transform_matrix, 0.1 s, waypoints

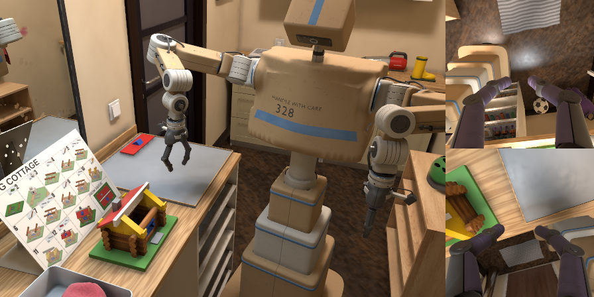R 329 -357 173, 0 0 -100, -98 22 0, 45, tips 0 -31 145, 0 30 146. L 373 289 206, 0 0 -100, 100 4 0, 24, tips 0 20 146, 0 -20 147. Base. Camera 1226 306 841, -77 -42 -48, -49 87 3
right matrix: -0.222 -0.975 -0.001 0.329 -0.975 0.222 0.002 -0.357 -0.002 0.001 -1.000 0.173; gripper: 0.045; thumb: 0.000 -0.031 0.145; index: 0.000 0.030 0.146
left matrix: -0.041 0.999 0.002 0.373 0.999 0.041 0.002 0.289 0.002 0.002 -1.000 0.206; gripper: 0.024; thumb: 0.000 0.020 0.146; index: 0.000 -0.020 0.147
base: 0.000 0.000 0.000

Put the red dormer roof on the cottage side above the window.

right matrix: -0.371 -0.928 -0.001 0.316 -0.928 0.371 0.001 -0.377 -0.001 0.001 -1.000 0.157; thumb: 0.000 -0.031 0.146; index: 0.000 0.031 0.146
left matrix: -0.041 0.999 -0.001 0.373 0.999 0.041 -0.006 0.290 -0.006 -0.001 -1.000 0.205; thumb: 0.000 0.020 0.145; index: 0.000 -0.021 0.146
base: -0.001 0.000 0.000
